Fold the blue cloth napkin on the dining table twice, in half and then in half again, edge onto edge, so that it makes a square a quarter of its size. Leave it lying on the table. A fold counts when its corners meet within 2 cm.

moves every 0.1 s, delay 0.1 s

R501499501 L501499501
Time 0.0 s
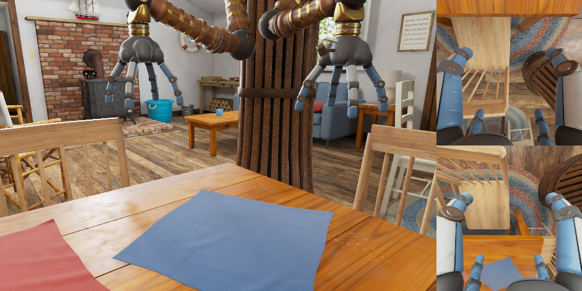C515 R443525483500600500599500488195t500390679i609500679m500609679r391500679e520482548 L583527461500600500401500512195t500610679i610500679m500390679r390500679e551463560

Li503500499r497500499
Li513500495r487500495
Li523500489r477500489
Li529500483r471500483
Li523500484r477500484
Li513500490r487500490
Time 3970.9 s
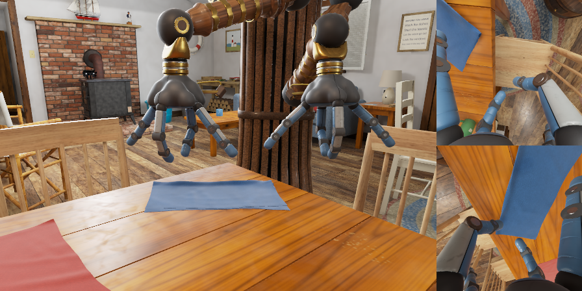C515 R476550427499600496452496412045t500468679i644500659m500533679r357500660e554448494 L569550430502599485502515599030t500525679i646500657m500475679r354500657e572523539

R521498492502525499500 L537492480504499500500
R523498493500526500500 L535492480503499500500
R522499492499526500500 L534493480503500500500
R522500492499526500500 L533493480503500500500
R520499492500525500500e502499501 L532493480503500500500e509481470
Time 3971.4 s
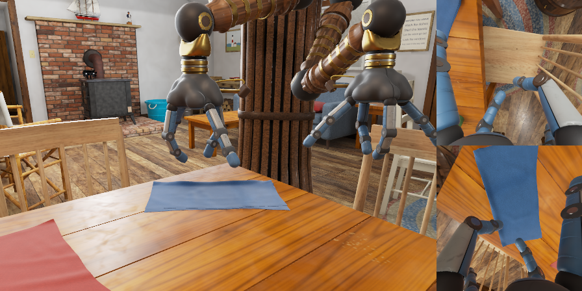C515 R488549422499600499416499446045t500468679i644500659m500533679r357500660e556447495 L589546419501600494502506600030t500525679i646500657m500475679r354500657e576516521

R519499493500523499500 L530494482503500500500
R517499494499520499500 L526494484502500500500
R514500496500517500500 L522495487502500500500
R510499497500513500500 L517496491
R507499498499508500500 L512496494500500500500
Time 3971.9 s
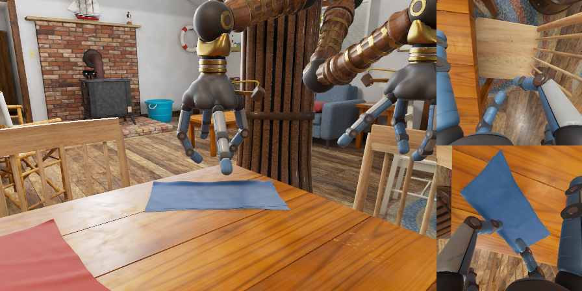C515 R497549418499600500401499483045t500468679i644500659m500533679r357500660e559447497 L604544410500600500502500600030t500525679i646500657m500475679r354500657e582508507

R504499499499505500500 L506498497500500500500
L503498499
hold
hold
hold
hold
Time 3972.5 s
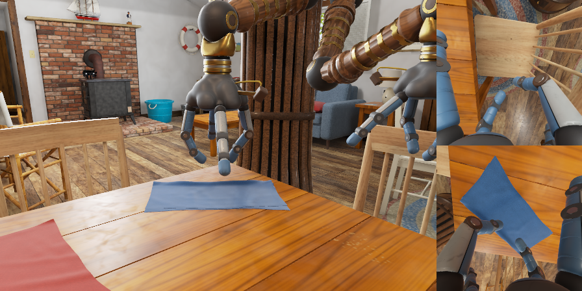C515 R499549417499600499401499489045t500468679i644500659m500533679r357500660e560447497 L607543408500600500502500600030t500525679i646500657m500475679r354500657e584506505

L499499501
R499499501 L498499501
hold
L498499502
hold
R499499501 L500499501
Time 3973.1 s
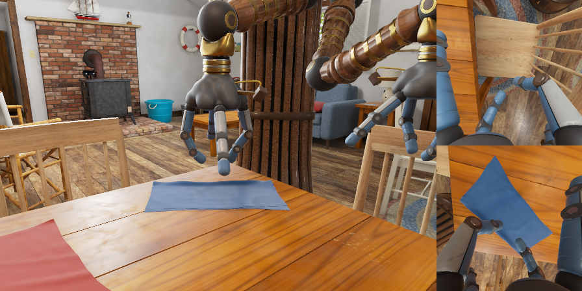C515 R499549417499600499401499489045t500468679i644500659m500533679r357500660e560447497 L606543408500600500502500600030t500525679i646500657m500475679r354500657e583506505

R499500501t500497500m500502500
R500506501500501500500t500492500m500507500
R500513501500503499500t500487500m500513500e491506496
R501521501500505499500t500488500m500512500
R502526500500506499500
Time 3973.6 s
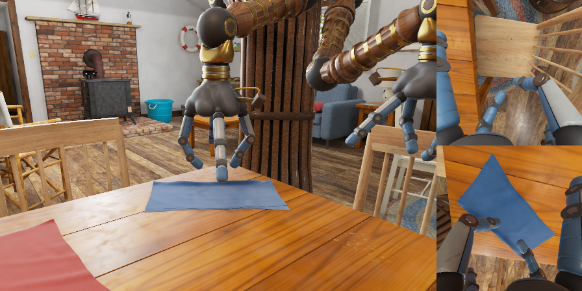C515 R498552417500600500400500491059t500460679i644500659m500539679r357500660e559448497 L606543408500600500502500600030t500525679i646500657m500475679r354500657e583506505

R501527500500505500500
R500524501500504500500
R500518501e489511497
R500513501
R500508501
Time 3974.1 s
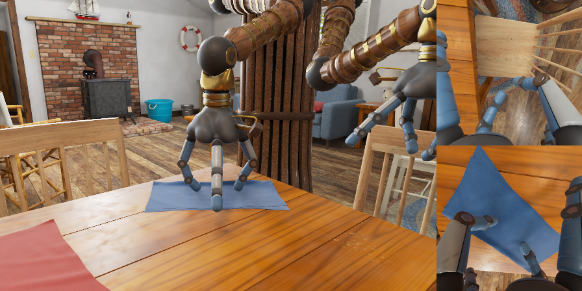C515 R499567417500600501400500500074t500453679i644500659m500547679r357500660e555456496 L606543408500600500502500600030t500525679i646500657m500475679r354500657e583506505

R500506501
R500502501
Rm500501500
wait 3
R500502502t500499500m500501501
hold
R499503502
hold
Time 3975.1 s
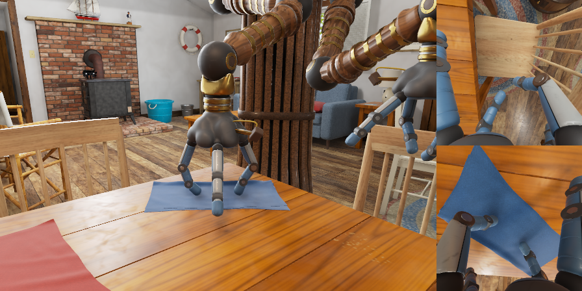C515 R499569417500600500400500500074t500453678i644500659m500547679r357500660e555458496 L606543408500600500502500600030t500525679i646500657m500475679r354500657e583506505

hold
Rt500504501i502500498m500496501r497500498
hold
R500503502t500504500m500495500
Rt500506500m500494500
Rm500495500
